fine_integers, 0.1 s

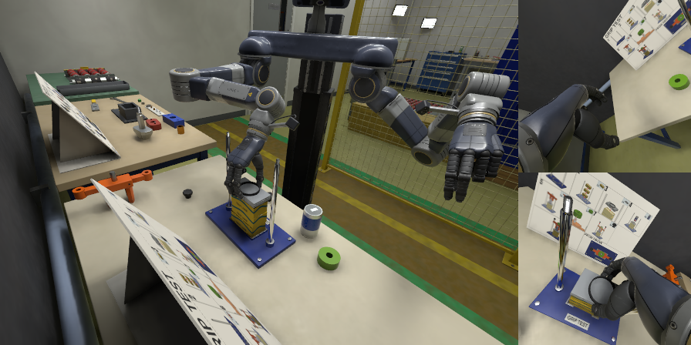R 520 -20 145, 8 16 -98, 90 -43 0, 54, tips 15 11 124, 24 80 126, 6 80 125, -10 42 56, -22 42 50. L 472 422 252, 29 15 -95, -92 31 -23, 73, tips 15 -3 125, 24 -90 125, 6 -91 125, -10 -40 66, -22 -39 60. Base. Camera 1007 198 517, -80 -31 -51, -39 92 5
52036,-2015,14527,-25690,-16278,-2290,5443,1525,1082,12435,2359,8014,12551,645,8036,12508,-975,4233,5604,-2195,4185,5048,47206,42171,25179,-16744,22584,-720,7272,1455,-274,12461,2374,-9035,12532,608,-9056,12495,-976,-3999,6572,-2164,-3914,5993,0,0,0

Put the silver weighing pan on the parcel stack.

51959,-2063,14367,-25690,-16273,-2288,3945,1626,3459,12078,2254,6779,12327,616,6816,12224,-984,4249,5586,-2150,4145,5131,47197,42164,25186,-16744,22583,-719,7247,1461,-275,12462,2371,-9053,12531,605,-9074,12497,-979,-4008,6566,-2147,-3913,5997,10,-7,2
